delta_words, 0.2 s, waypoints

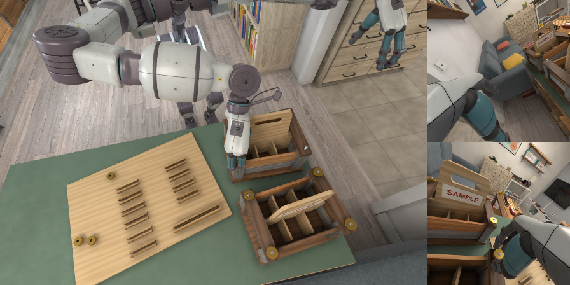R 37 611 294, 1 100 -1, -27 -1 -96, 21, tips 21 37 152, 34 78 154, 8 79 154. L 478 478 605, 1 100 0, -34 0 94, 119, tips 21 14 152, 30 -130 154, 6 -130 154. Camera 1523, -6 86 50, 100 7 0

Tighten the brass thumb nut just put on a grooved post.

R down 1 tipaway 0 open 1t501499500i500501500m500500499 L left 1 up 1 tipaway 0
